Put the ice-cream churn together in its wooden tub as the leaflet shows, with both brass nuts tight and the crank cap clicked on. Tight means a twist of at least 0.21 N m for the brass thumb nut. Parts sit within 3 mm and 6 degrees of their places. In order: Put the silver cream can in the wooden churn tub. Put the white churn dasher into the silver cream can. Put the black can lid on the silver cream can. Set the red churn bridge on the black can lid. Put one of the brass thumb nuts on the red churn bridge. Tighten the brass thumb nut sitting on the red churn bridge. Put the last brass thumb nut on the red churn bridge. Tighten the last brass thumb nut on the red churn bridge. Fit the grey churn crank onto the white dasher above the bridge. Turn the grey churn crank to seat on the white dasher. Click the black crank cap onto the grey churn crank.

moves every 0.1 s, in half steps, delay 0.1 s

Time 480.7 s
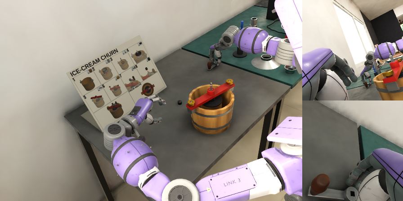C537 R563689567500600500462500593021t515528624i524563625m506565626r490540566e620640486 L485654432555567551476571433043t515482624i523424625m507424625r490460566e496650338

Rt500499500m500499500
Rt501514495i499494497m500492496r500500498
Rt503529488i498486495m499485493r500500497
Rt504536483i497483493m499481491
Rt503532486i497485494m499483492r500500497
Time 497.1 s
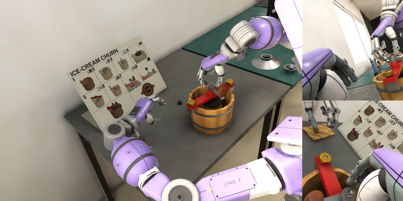C537 R536646455500600500408500540030t515524624i524569625m506569625r490540566e620620485 L485654432555567551476571433043t515482624i523424625m507424625r490460566e496650338

R499500499501538499500
R500500500501538499500
R500500500500538500500
R500500500500536500500
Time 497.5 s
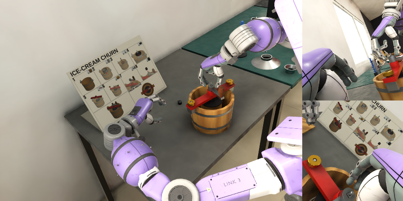C537 R536646455500600500421500561030t515524624i524569625m506569625r490540566e616617482 L485654432555567551476571433043t515482624i523424625m507424625r490460566e496650338

R499498499500538500500
R499500499500536500500e479472481
R500500500501536499500e485458478
R500500500501536499500
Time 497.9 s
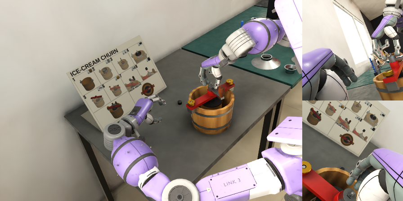C537 R536646455500600500441500581030t515524624i524569625m506569625r490540566e611611478 L485654432555567551476571433043t515482624i523424625m507424625r490460566e496650338

R500500500500538500500e481470477
R500502500500538500500e482468475
R500500500500536500500
R500500500500536500500e479474473
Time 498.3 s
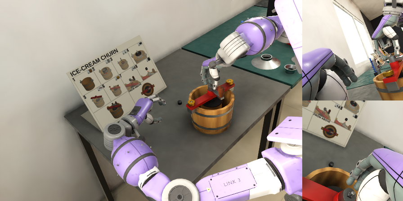C537 R536646455500600500468500595030t515524624i524569625m506569625r490540566e607605473 L485654432555567551476571433043t515482624i523424625m507424625r490460566e496650338

R500502500500538500500e482468470
R500502500501538499500
R501502499500530500500
R500504500500522500500e488488484
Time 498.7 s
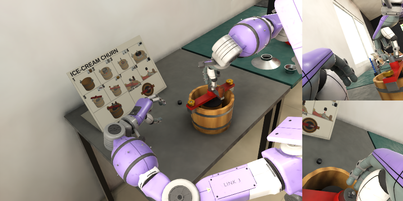C537 R536646455500600500493500600030t515524624i524569625m506569625r490540566e603601468 L485654432555567551476571433043t515482624i523424625m507424625r490460566e496650338

R500502500500514500500
hold
hold
hold
R500500500500506500500t500504500i500497500m501496500
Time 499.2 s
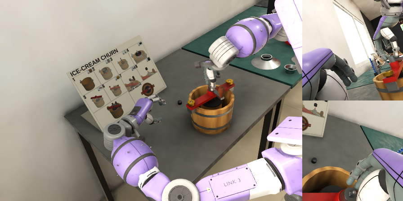C537 R536647455500600500497500600030t515524624i524569625m506569625r490540566e602599466 L485654432555567551476571433043t515482624i523424625m507424625r490460566e496650338

R501502499500510500500i500496500m501495500
R501502499500508500500t500504500m500495500
Rt500504500i500496500m500495500
Rt500499500i500496500m499500500
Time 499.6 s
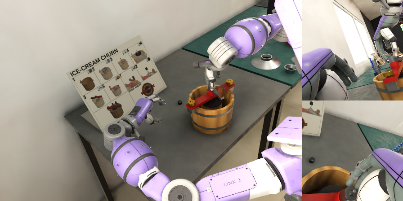C537 R536647455500600500502500600022t515527625i524565625m506564626r490540566e601600466 L485654432555567551476571433043t515482624i523424625m507424625r490460566e496650338

Ri500496500
Rt502516496i499495499m500492497r500500499
Rt503529490i498490496m500486494r500500497
Rt502521493i499494497m500490496
Ri499492497r500500497
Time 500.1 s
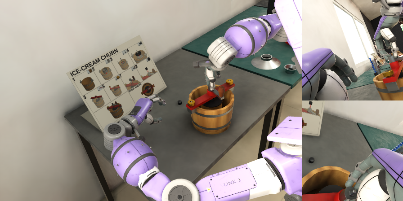C537 R536647455500600500502500600018t515530624i524563625m506563625r490540564e601600466 L485654432555567551476571433043t515482624i523424625m507424625r490460566e496650338

Rt502521493i498491497m499488495r500500497
Rt502522492i498490497
Rr500500497
R501500501500498500500t502521493r500501497
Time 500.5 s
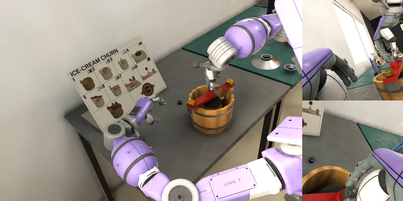C537 R536647455500600500502500600018t515530624i524563625m506563625r490540560e601600466 L485654432555567551476571433043t515482624i523424625m507424625r490460566e496650338

R501500501500490500500
R500500500500482500500i498491497m500489495r500501497
R500500500500474500500
R500500503500468500500t501520493i499491497r500501498
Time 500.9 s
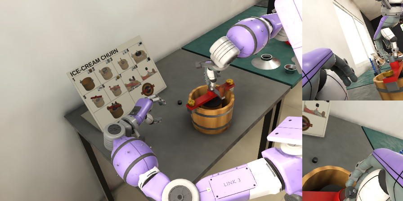C537 R536647455500600500490500599018t515530624i523563625m506563625r490541557e604600468 L485654432555567551476571433043t515482624i523424625m507424625r490460566e496650338

R500500503500466500500
R500500500500464500500
R500500500500464500500
R500500500500464500500
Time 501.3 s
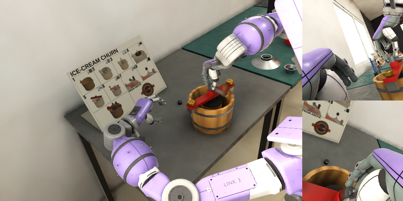C537 R536647455500600500464500593018t515530624i524563625m506563625r490542556e609601472 L485654432555567551476571433043t515482624i523424625m507424625r490460566e496650338

R500500500500466500500
R500498500500466500500
R500498500500466500500
R500500500499464501500
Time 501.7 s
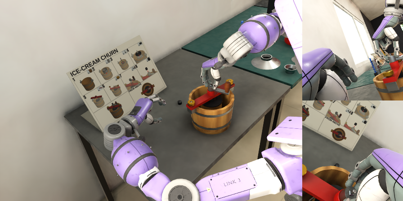C537 R536647455500600500442500581018t515530624i524563625m506563625r490542556e614603476 L485654432555567551476571433043t515482624i523424625m507424625r490460566e496650338

R500500500499464501500
R500500500500466500500
R500500500500466500500
R500500500500466500500t500519494i498492498r500501500
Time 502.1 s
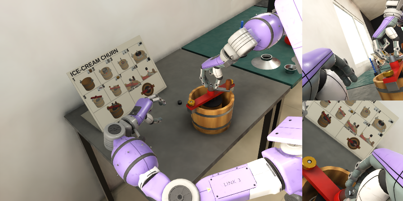C537 R536647455500600500423500563018t515530624i524563625m506563625r490542556e619606480 L485654432555567551476571433043t515482624i523424625m507424625r490460566e496650338

R501500501500464500500
R501500501500466500500
R500500500499466501500e522512512
R499500501500466500500m500490496
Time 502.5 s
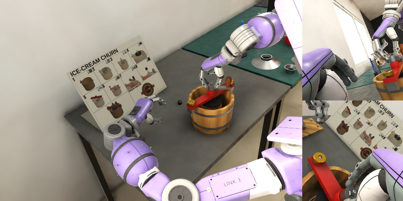C537 R536647455500600500409500541018t515530624i524563625m506563625r490543556e623609483 L485654432555567551476571433043t515482624i523424625m507424625r490460566e496650338

R499500501500464500500
R500500500499466499500t501519494
R500500500499466499500i499493498
R499500501500464500500
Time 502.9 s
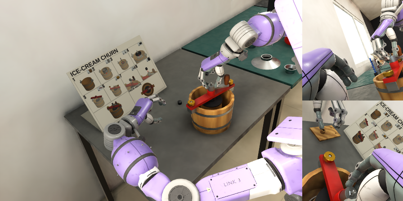C537 R536647455500600500401500516018t515530624i524563625m506563625r490543556e626613485 L485654432555567551476571433043t515482624i523424625m507424625r490460566e496650338

R499500501499466501500
R500498500499468501500
R500498500500474500500
R500498500500482500500t501518495
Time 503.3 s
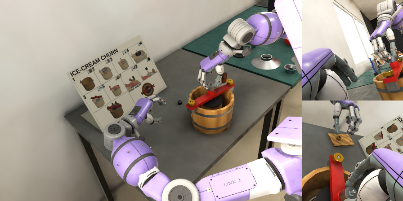C537 R536646455500600500400500492018t515530624i524563625m506563625r490543556e627617486 L485654432555567551476571433043t515482624i523424625m507424625r490460566e496650338

hold
R500500500
R500500500500500500500
Rt501517495m499490496
Rt500510497i499496499m500494498
Rt500502500i500499500m500499500
Rt500499500i500501500m500501500
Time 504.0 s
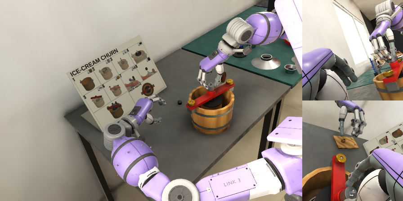C537 R536646455500600500401500490019t515529624i524563625m506563626r490543556e627617486 L485654432555567551476571433043t515482624i523424625m507424625r490460566e496650338

Rt500499500i500502500m500502500
Rt500499500i500502500m500502500
Rt500498500i500503500m500503500
Rt500495500i500505500m500505500r500499503
Rt500496500i500504500r500499505
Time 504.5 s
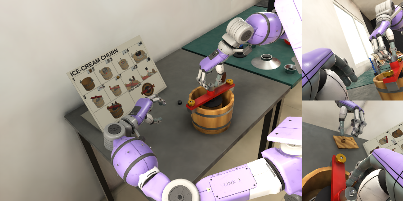C537 R536646455500600500401500490027t514525625i524568625m506567626r490543556e627617486 L485654432555567551476571433043t515482624i523424625m507424625r490460566e496650338

Rr500499505
Rr500499505
Rr500499505
Rr500499504
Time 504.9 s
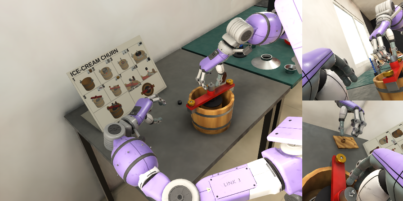C537 R536646455500600500401500490032t514523625i524570625m506570626r490541563e627617486 L485654432555567551476571433043t515482624i523424625m507424625r490460566e496650338

hold
Rr500499501
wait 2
Re489528503 Le500500500
Re478554504
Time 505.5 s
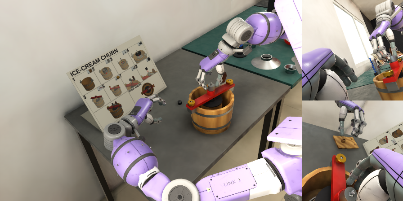C537 R536646455500600500401500490032t514523625i524570625m506570626r490540566e626619486 L485654432555567551476571433043t515482624i523424625m507424625r490460566e496650338

Re472562501
Re470560497
Re470558494
Re468558490
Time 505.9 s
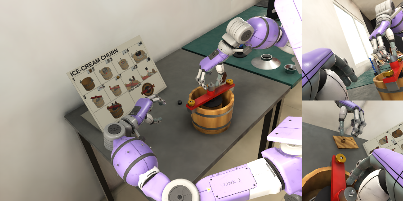C537 R536646455500600500401500490032t514523625i524570625m506570626r490540566e620632486 L485654432555567551476571433043t515482624i523424625m507424625r490460566e496650338

R500492500e474536490
R499476499e478504491
R501456499
R503440500
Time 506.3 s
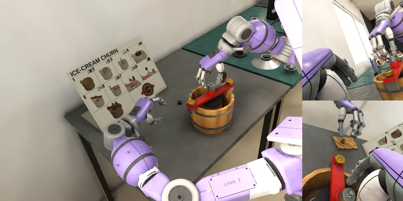C537 R536643455500600500401500490032t514523625i524570625m506570626r490540566e616635484 L485654432555567551476571433043t515482624i523424625m507424625r490460566e496650338

R513436506500502503500
R528446514497504506500
R544466523496506510500
R558486528496506513500
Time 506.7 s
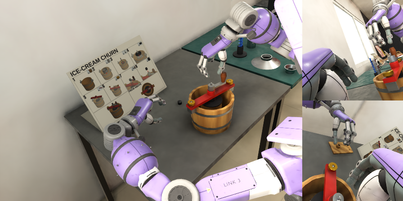C537 R541630457495600499400495493032t514523625i524570625m506570626r490540566e620630486 L485654432555567551476571433043t515482624i523424625m507424625r490460566e496650338

R568498532496508516500
R569502531495508514500
R571502532495508514500
R568500532496508516500
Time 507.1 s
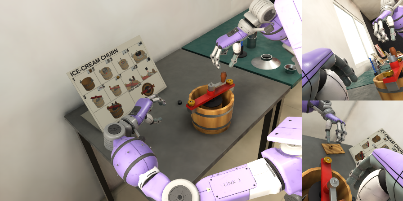C537 R554630463485599497401485498032t514523625i524570625m506570626r490540566e637637490 L485654432555567551476571433043t515482624i523424625m507424625r490460566e496650338

R567504534496510516500
R568512535495510517500
R564522534492508520500e603556485
R561532531490508523500e609562472
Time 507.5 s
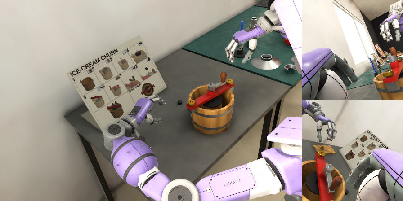C537 R567632470472596495404472505032t514523625i524570625m506570626r490540566e658645489 L485654432555567551476571433043t515482624i523424625m507424625r490460566e496650338

R559538530491508524500
R556536527493508523500
R551532525495506520500
R542526519496504516500
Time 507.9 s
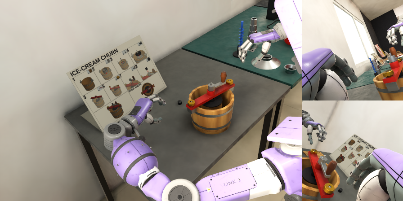C537 R580639477453588492412454513032t514523625i524570625m506570626r490540566e684653478 L485654432555567551476571433043t515482624i523424625m507424625r490460566e496650338

R529518513498502511500
hold
R501504501
hold
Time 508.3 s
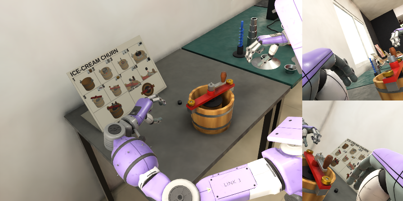C537 R584641479448585492415449515032t514523625i524570625m506570626r490540566e692652473 L485654432555567551476571433043t515482624i523424625m507424625r490460566e496650338

hold
hold
L502498513496496504500t500498500i500502500m500502500
L505496527490494508500t500496500m500501500e499502513
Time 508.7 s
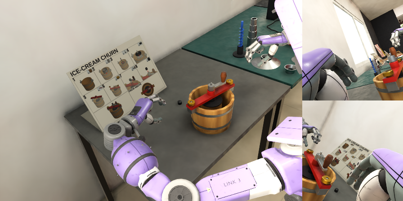C537 R584642479448585492415450515032t514523625i524570625m506570626r490540566e692652473 L485653433553569550475569432042t515482624i523425625m507424625r490460566e496650339

L509494543484490512500t501484498i500508499m499507499r500500498
L511494556478486518500t500499500i500501500m499500500r500500501
L511492559477484519500t501489498i500507499m500507499r500500499
L511490562477486519500t499506501i500498501m500500501r500500501
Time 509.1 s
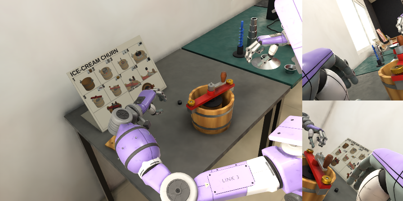C537 R584642479448585492415450515032t514523625i524570625m506570626r490540566e692652473 L487653443541580544475556421031t516474623i523429625m506428625r490460566e495647344

L510492560477486519500
L511494559477486519500
L513496560477486522500
L511496562477488522500
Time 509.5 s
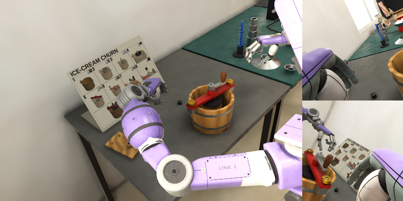C537 R584642479448585492415450515032t514523625i524570625m506570626r490540566e692652473 L488652456525591532476538410035t515478624i523428626m506428625r490460566e494641355

L511498565477490519500
L517502564475490518500e510456572
L524516563478490518500
L528528558482492514500
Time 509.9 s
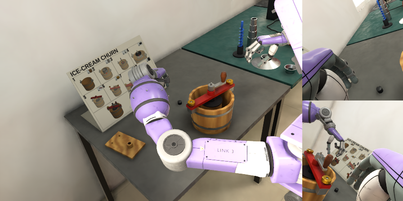C537 R584642479448585492415450515032t514523625i524570625m506570626r490540566e692652473 L492654470509598515480517404035t515478624i523428626m506428625r490460566e496633370

L531540555486496509500
L532544551490498508500
L532548545492498506500
L532552545492498506500
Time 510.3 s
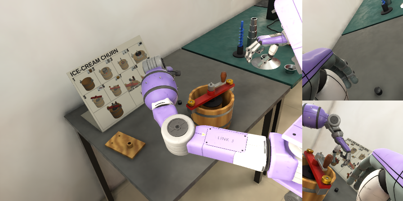C537 R584642479448585492415450515032t514523625i524570625m506570626r490540566e692652473 L498663479505600508481509402035t515478624i523428626m506428625r490460566e500633381

L530550544492498506500
L530550544490498505500
L524540539492498506500
L520528529494498503500e520498532
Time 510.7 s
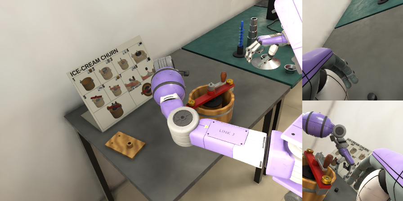C537 R584642479449585492415450515032t514523625i524570625m506570626r490540566e692652473 L504673488501600501482501402035t515478624i523428626m506428625r490460566e506635392

L509514514
L502504504
hold
hold
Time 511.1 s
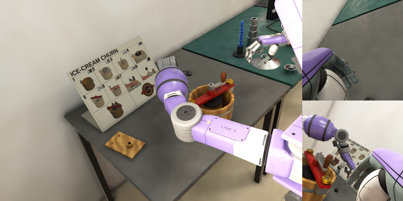C537 R584642479448585492415450515032t514523625i524570625m506570626r490540566e692652473 L505675490500600500482500402035t515478624i523428626m506428625r490460566e507635394

hold
Le499480499
L500500500499500501500e500464497
L500498500e501458499
L500500500500500500500e503460500
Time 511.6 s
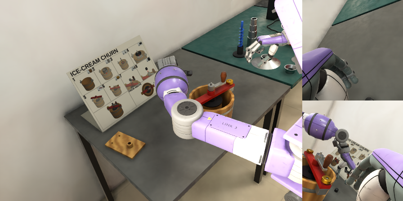C537 R584642479448585492415450515032t514523625i524570625m506570626r490540566e692652473 L505675490500600500482500402035t515478624i523428626m506428625r490460566e507629393

Le506456500
Le508456500
Le509464502
Re500502500 Le512464505
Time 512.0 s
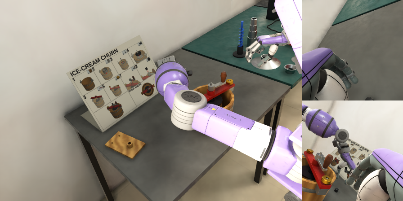C537 R584642479448585492415450515032t514523625i524570625m506570626r490540566e692652473 L505675490500600500482500402035t515478624i523428626m506428625r490460566e508621394

Le514464505
hold
hold
R500500500
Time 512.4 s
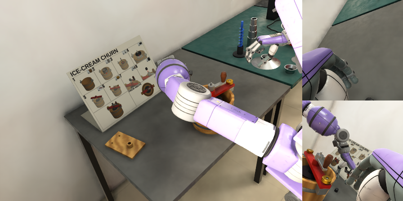C537 R584642479448585492415450515032t514523625i524570625m506570626r490540566e692652473 L505675490500600500482500402035t515478624i523428626m506428625r490460566e510616394

hold
hold
L500506500
L500516500e501502501
L501526499e502502504
